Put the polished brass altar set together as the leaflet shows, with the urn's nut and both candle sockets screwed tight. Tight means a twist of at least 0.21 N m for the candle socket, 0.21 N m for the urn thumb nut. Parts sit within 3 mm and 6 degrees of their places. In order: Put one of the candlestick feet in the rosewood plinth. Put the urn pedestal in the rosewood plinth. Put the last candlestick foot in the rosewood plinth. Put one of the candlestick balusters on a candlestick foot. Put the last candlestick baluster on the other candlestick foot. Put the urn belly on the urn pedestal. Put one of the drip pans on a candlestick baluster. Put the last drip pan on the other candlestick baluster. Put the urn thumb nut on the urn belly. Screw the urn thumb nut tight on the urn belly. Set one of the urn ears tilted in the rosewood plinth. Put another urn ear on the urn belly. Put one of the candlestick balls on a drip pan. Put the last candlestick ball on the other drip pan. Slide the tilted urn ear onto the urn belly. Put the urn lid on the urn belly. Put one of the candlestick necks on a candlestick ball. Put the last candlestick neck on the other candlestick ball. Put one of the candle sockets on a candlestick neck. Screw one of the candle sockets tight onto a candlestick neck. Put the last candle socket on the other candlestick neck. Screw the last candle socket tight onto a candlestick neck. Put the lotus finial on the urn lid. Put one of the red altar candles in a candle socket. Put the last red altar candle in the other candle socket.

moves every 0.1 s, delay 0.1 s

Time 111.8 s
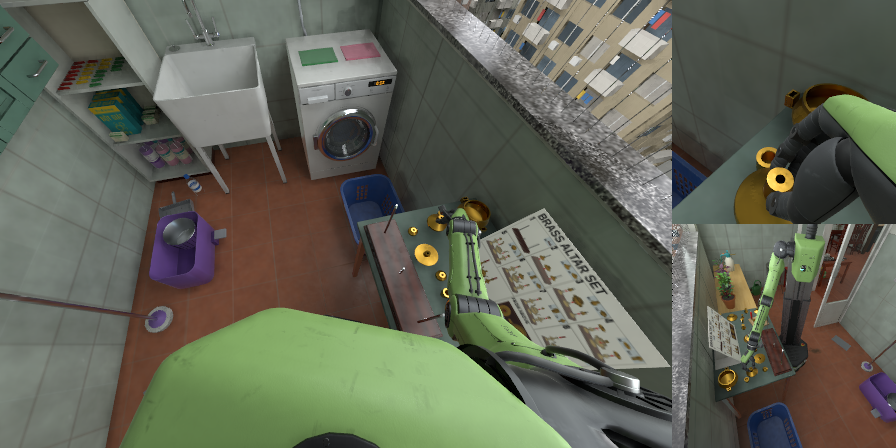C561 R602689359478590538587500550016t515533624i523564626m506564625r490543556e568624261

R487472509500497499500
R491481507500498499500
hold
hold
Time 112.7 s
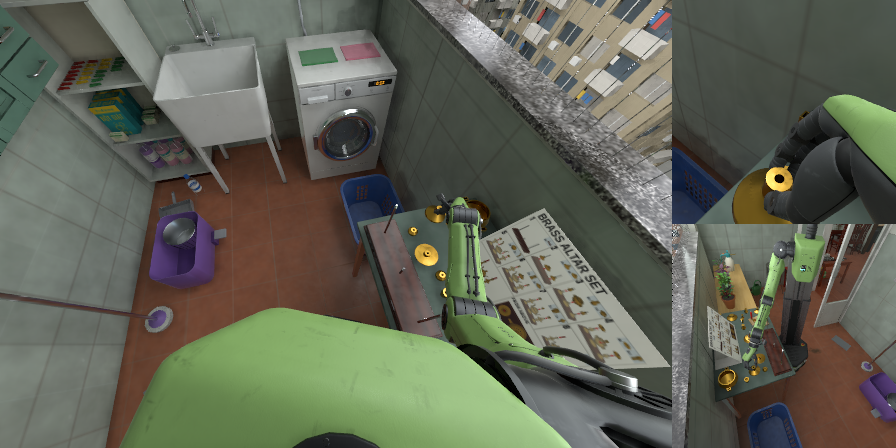C561 R597679362478591536584500553016t517532624i524564626m506564625r490543556e567624261

hold
Rt503527489
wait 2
B496500498
B484500493
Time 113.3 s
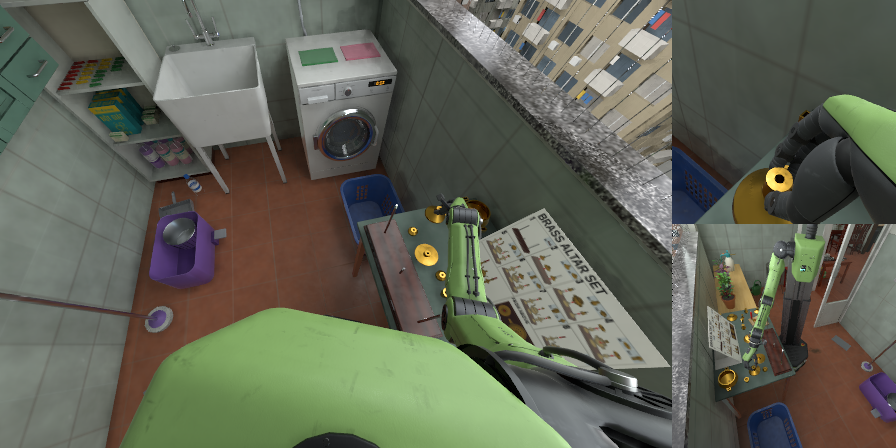C561 R597679362478591536584500553016t516532624i524564626m506564625r490543556e567624260

B468500487
B454501482
B447501479
B446501479
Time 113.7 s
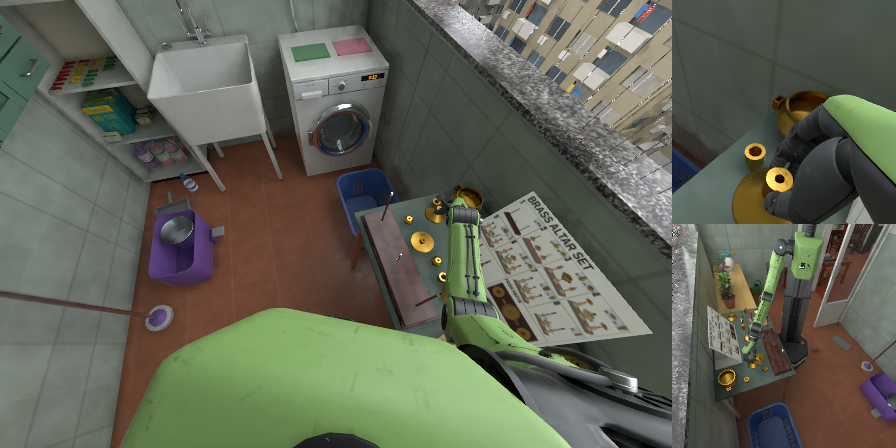C562 R597679362478591536584500554016t516532624i524564626m506564625r490543556e567624263

B453501482
B466501486
Rt503527489i497482493 B484500494
B496500508
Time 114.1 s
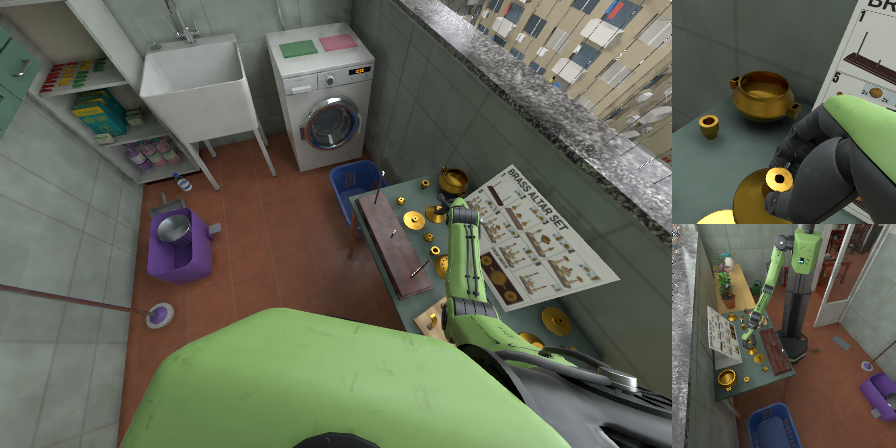C561 R598678363478590536584499553016t516532624i524564626m506564625r490543556e567624263

B501500525
R499500503 B501500543
R497498500 B500500555
R497497499 B500500560
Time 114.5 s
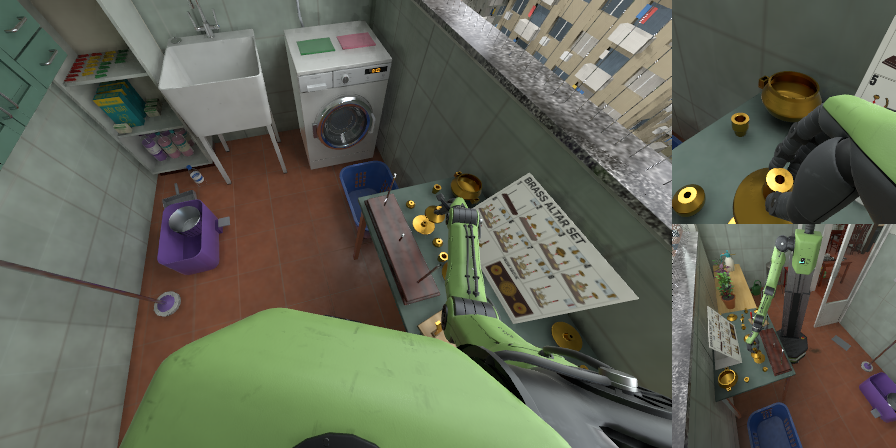C562 R597679362477591536584500554016t515532624i525564625m506564625r490543556e567624258

B500500556
B500500544
B500500525
R501498498
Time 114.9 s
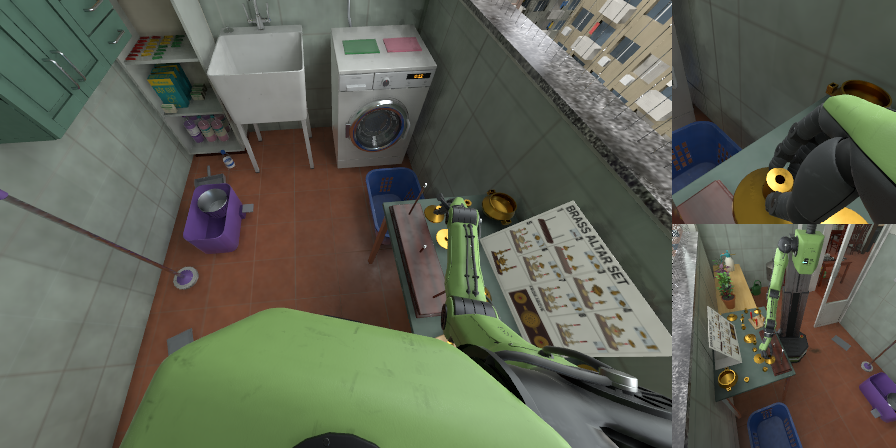C562 R597679362478591536584500554016t515532624i525564625m506564625r490543556e567624260

R501498497
hold
hold
Rt505527489
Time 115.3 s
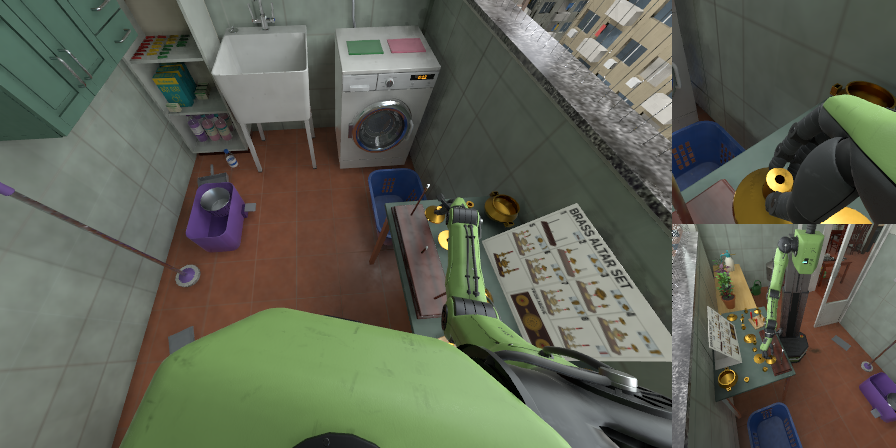C561 R597679362478591536584500554016t515532624i525563625m506564625r490543556e567624261

hold
hold
R500488500
R500476501500501500500
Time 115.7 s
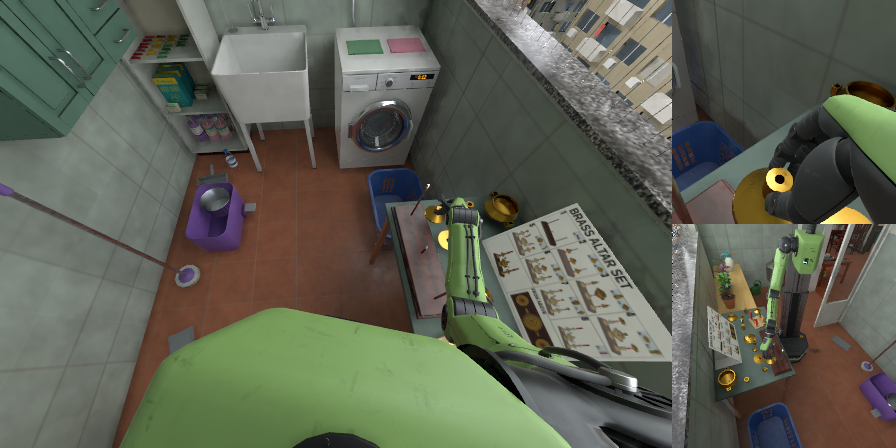C561 R597679362478591536584500553016t516532624i525564625m506564625r490543556e567624260

R500465502
R499459503500501499500
R498451505500501499500
R496447507
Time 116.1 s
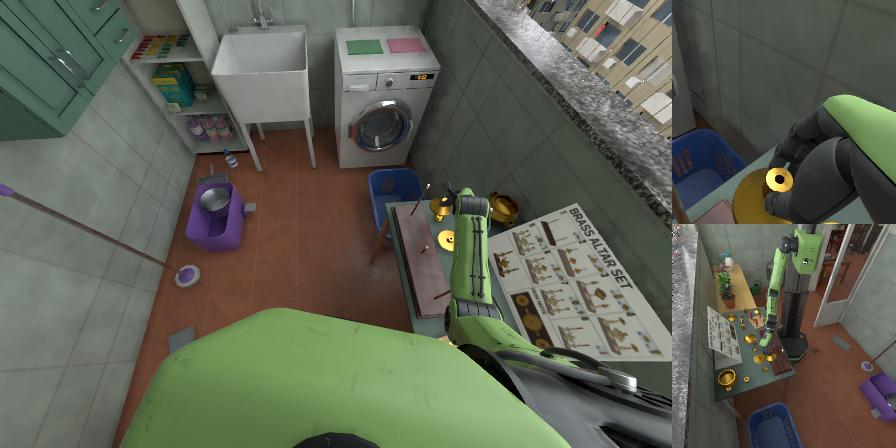C561 R598664363479591536585499552016t516532624i525564625m506564625r490543556e568624260

R494446508500499499500
R490447509500498498500
R481452509500495498500
R472459510501492499500
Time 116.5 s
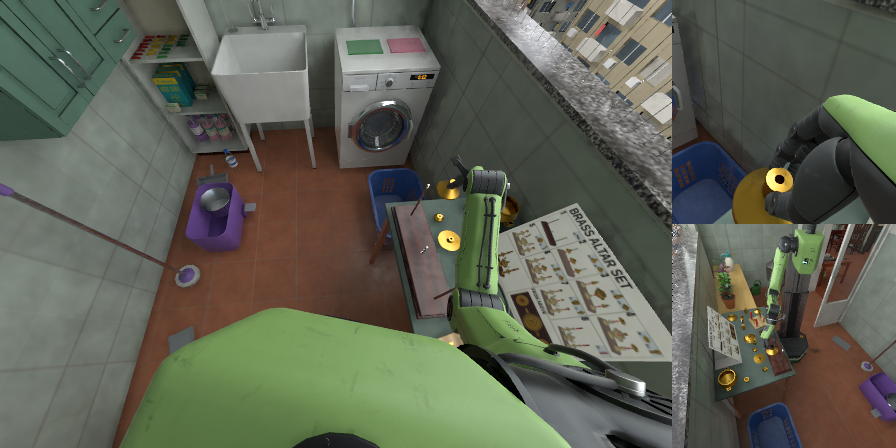C561 R595642366481591536585497553016t516532624i525564625m506564625r490543556e570622264

R465474511500490499500
R464490511498489500500
R473506508498491500500
R486516504499495500500t505527489i496482493
